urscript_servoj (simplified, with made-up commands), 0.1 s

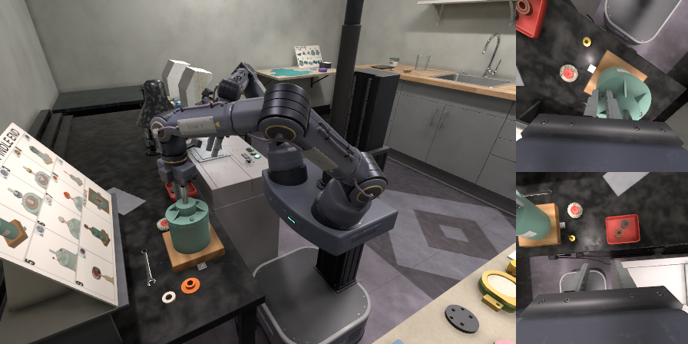R joints 87 41 123 134 -65 79 57, 335 -241 953, 38 0 -93, 0 -100 0, 48. L joints -17 53 29 72 -40 77 -101, 501 -49 915, 0 0 -100, -43 90 0, 13. Torso joints 439. Base. Camera 609 622 1366, -41 -77 -49, -88 48 0
right: servoj([1.5199, 0.7120, 2.1428, 2.3302, -1.1320, 1.3707, 0.9965])
right: rq_move(145)
left: servoj([-0.2928, 0.9253, 0.5148, 1.2596, -0.6992, 1.3459, -1.7567])
left: rq_move(224)
set_torso([0.439])
set_base([0.000, 0.000, 0.0000])

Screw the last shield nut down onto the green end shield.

right: servoj([1.5217, 0.7132, 2.1460, 2.3311, -1.1312, 1.3718, 0.9966])
left: servoj([-0.3446, 0.9031, 0.4172, 1.2614, -0.6251, 1.3176, -1.3161])
left: rq_move(225)
set_base([0.000, 0.000, -0.0001])
